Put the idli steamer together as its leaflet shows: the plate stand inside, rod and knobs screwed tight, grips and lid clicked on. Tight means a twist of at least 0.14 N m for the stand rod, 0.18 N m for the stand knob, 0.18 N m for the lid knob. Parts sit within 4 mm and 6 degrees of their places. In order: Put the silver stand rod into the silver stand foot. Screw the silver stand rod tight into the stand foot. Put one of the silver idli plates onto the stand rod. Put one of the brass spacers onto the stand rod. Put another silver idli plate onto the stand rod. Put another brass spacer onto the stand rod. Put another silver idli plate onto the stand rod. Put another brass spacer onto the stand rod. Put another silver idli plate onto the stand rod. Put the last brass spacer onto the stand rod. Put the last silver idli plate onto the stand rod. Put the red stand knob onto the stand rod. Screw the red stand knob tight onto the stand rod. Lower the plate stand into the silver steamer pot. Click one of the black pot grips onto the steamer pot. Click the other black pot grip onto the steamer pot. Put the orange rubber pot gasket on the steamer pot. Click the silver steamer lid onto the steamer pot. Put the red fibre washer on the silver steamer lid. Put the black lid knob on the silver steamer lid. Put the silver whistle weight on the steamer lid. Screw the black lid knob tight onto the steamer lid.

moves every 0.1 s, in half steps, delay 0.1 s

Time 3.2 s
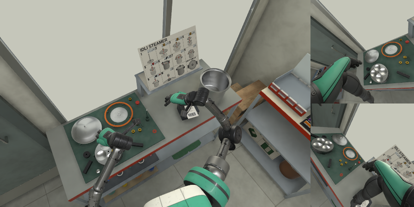C557 R526722381501600500421501562096t515488623i521606624m504606625r487607622l472604602e596738354 L452715335500600499578499437096t515512623i521394624m504394625r487393622l472396602e439714256

hold
B502500498
B506499494
B512498488
B519497482
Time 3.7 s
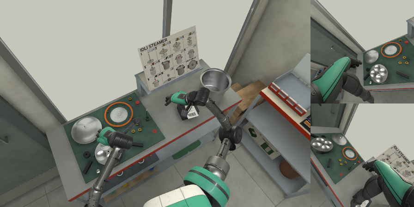C557 R527722381501600500422500563096t515488623i521606624m504606625r487607622l472604602e596738354 L452715336500600500577500436096t515512623i521394624m504394625r487393622l472396602e438714258

B525496476
L496502505 B529495471
B533494467
B537493464
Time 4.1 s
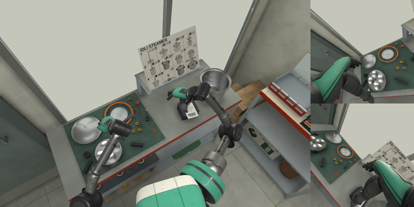C557 R530722390501600500427500568096t515488623i521606624m504606625r487607622l472604602e597738357 L452715351500600499572499431096t515512623i521394624m504394625r487393622l472396602e433714271

B539493461
R499500502 B540492460
B541492460
B540493461
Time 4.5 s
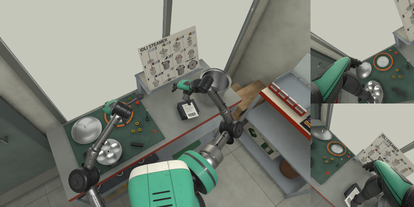C557 R537722405501600500436500577096t515488623i521606624m504606625r487607622l472604602e600738363 L455715376500600499563499422096t515512623i521394624m504394625r487393622l472396602e425714302

B537494463
B534494467
B530494470
B526495475
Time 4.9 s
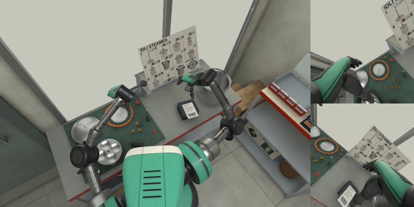C557 R544722415501600500445501583096t515488623i521606624m504606625r487607622l472604602e602738367 L459715394500600499554499416096t515512623i521394624m504394625r487393622l472396602e422714324

B520497480
B514498486
B508499492
hold
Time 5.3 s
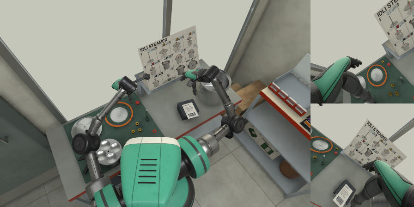C557 R547722419501600500448501586096t515488623i521606624m504606625r487607622l472604602e603738369 L461715403500600499551499414096t515512623i521394624m504394625r487393622l472396602e422714333

hold
hold
hold
hold
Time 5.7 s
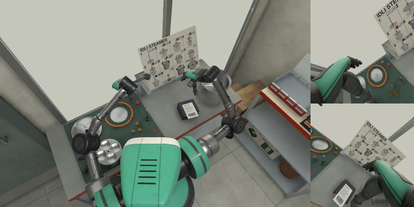C557 R547722419501600500448500586096t515488623i521606624m504606625r487607622l472604602e603738369 L462715402500600499551499414096t515512623i521394624m504394625r487393622l472396602e422714333

hold
Ri499500500m500493500r500499500
Ri497500500m500467494r500480501l501492504
Ri495500500m501445473r501448487l503463506
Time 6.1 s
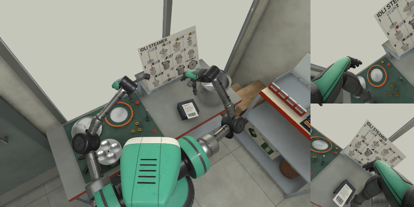C557 R547722419501600500448501586096t515488623i520606624m504601625r487605622l472604602e603738369 L461715402500600499551499414096t515512623i521394624m504394625r487393622l472396602e422714333

Ri495500500m502450457r502438457l507439486
Rm502474461r502460447l506448460
Rl504475456
Rm500498493r501499488l500496471
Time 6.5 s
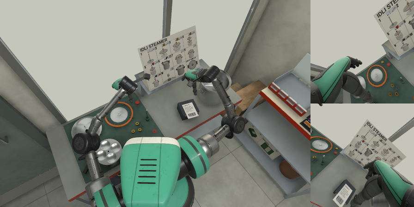C557 R547722419501600500448501586072t515488623i515605624m506544581r489540575l479539578e603738369 L461715402500600499551499414096t515512623i521394624m504394625r487393622l472396602e422714333

Rm500499495r500500498l500500492
Rr500500498l501500498
Rr500500498l501500498 Lt517491502i501493497m500497500
Rr500500498l500501498 Lt548461497i502480490m500484497r499493498l499498499
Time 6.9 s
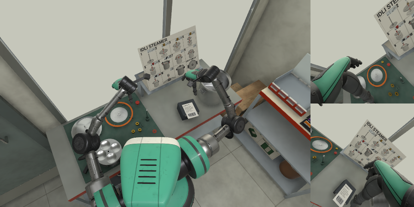C557 R547722419501600500448500586072t515488623i515605624m506543575r490540568l479538562e603738369 L461715402500600499551499414096t516512623i521394624m504394625r487393622l472396602e422714333

Rr500500498 Lt559431479i504471482m500471491r498479491l496494496
Lt536413459i505470476m500463482r497474486l492488490
Lt497423456m500471481r496474481l491486488
Lt481453471m501486489r497484486l492487487
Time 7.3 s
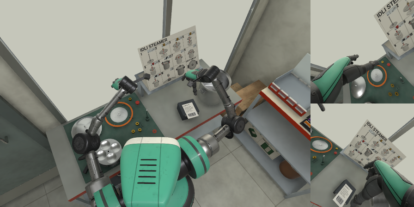C557 R547722419501600500448501586072t515488623i515605624m506543574r490540566l478539560e603738369 L461715402500600499551499414056t579431596i526363604m504357612r485369610l466388597e422714333

Lt482478487m501494493r498490491
Lt490491494m500497497r499496496
Lt494496498r500498498l499498497
R494506499t500504501i500490502 L496508498l500500499
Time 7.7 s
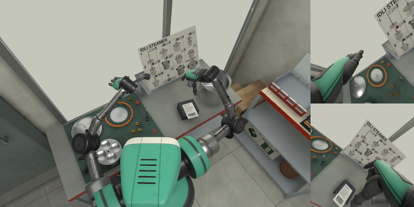C557 R547722419501600500448501586072t515488623i515605624m506543574r490540566l478539560e603738369 L462715402500600499551499414028t557396574i526360601m504346602r482356598l460378587e422714333

R480524500498498504500t500510501i500484501 L484532497503498499500l500499498e468510488
R465548499496494505500t500511501i500484496 L469560495504494495500e442512473
R447570500492492507500t500511500i500488490 L455588493505492494500e420510454
R432584500491492509500t500510495i501489484 L447606491506490492500e418522449
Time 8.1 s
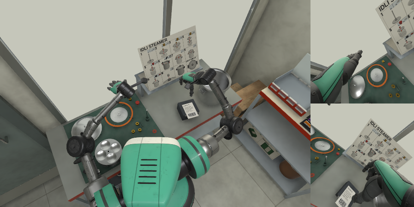C557 R542729419498600498446501584052t515498624i515587622m506543574r490540566l478539560e602742369 L457724402502600502553501415027t556396574i527360601m504346602r483355598l461380589e415715331

R428592500493492510500t500512487i501490487 L444614488505488489500i500497496e424544450
R429594501493490510500t500512484i501490493 L446616488505490489500e437562456
R430594499492490512500t500510487i500497498 L447614491506490492500
R430594499492490512500t501511494i501496500 L445614490506488492500
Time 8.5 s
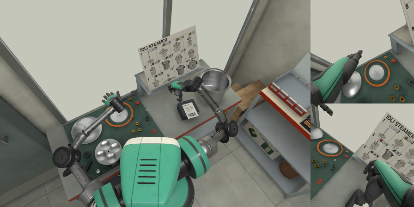C557 R526749419491599492440502580029t516514610i516573608m506543574r490540566l478539560e599754369 L446749400508599506559500419027t556396574i526360601m504346602r483355598l461380589e399724320

R429592501493492510500t500504499i501495498m500500499r500500499l500500499 L445616490506488492500
R429592501493492510500t500499500i500499500m500501500r500501500 L446616488508490493500
R429594501492490512500t501502499i500499500r500500501l501500500 L446616488508490493500
R429594501492490512500t501502499i500499501r500500501 L446614488506490492500
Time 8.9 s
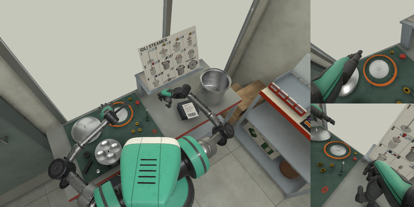C557 R511769418485598485435502576023t516519607i517571607m506544574r490540566l478539559e597762367 L435773398513598512566501424027t556396574i526360601m504346602r483355598l461380589e390739310

R431594502492492512500t501510497i502490497m500500498r500500498l501500499 L447610491506490492500
R433594502493492510500t500501500i500499500m500499500r500500499l500499500 L453596492505490494500
R437590502493492510500i499503501l500500501 L466570493504492495500
R451580502497494507500t500497501m500500501r500500501l500500501 L480542495503496497500
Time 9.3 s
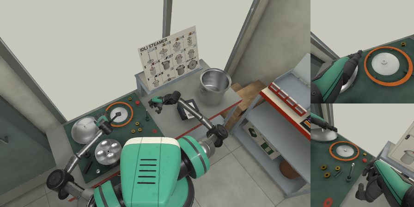C557 R494791418478595476429501570016t517524606i517568607m506543574r490540565l479539559e588773367 L424797396518597517571499430027t556396574i526360601m504346602r483355598l461380589e386752298

R473562501 L493520497
R493540501501500503500 L498504499
R500518500
hold
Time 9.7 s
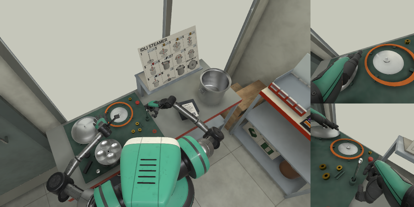C557 R490800418476594476428500569019t517523606i517570608m506544574r490540566l479539560e586777366 L423799396518597518571500430027t556396574i526360601m504346602r483355598l461380589e386753296

R500500500
hold
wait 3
R489504491
R480512482
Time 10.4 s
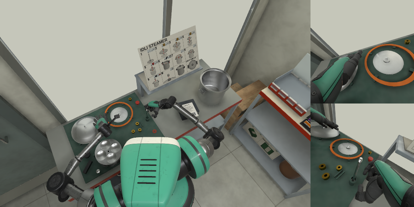C557 R490801418476594476428500570019t517523606i517570608m506544574r490540566l479539560e586777365 L423799396518597518571500430027t556396574i526360601m504346602r483355598l461380589e386753296

R477514478
R480510482
R489504491
R497500497
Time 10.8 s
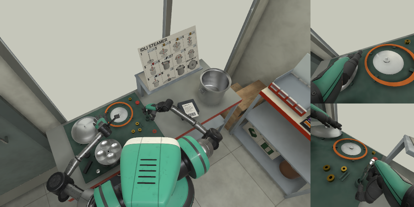C557 R486803414476594476428500569019t517523606i517570608m506544574r490540566l479539560e584779365 L423799396518597518571500430027t556396574i526360601m504346602r483355598l461380589e386753296

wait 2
Rt500503500i500497500
R500500500t501505500i501495500
Ri501495500
Rt500503500i501495500
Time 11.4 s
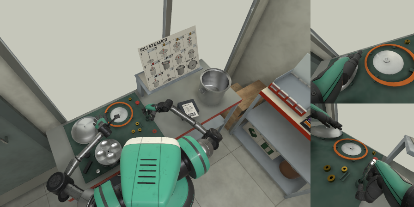C557 R486803414476594476428500569015t517525606i517568608m506544574r490540566l479539560e584779365 L423799396518597518571500430027t556396574i526360601m504346602r483355598l461380589e386753296

Rt500502500i501495500
Rt500502500i500495500
Rt500503500i500495500
Rt500503500i500495500
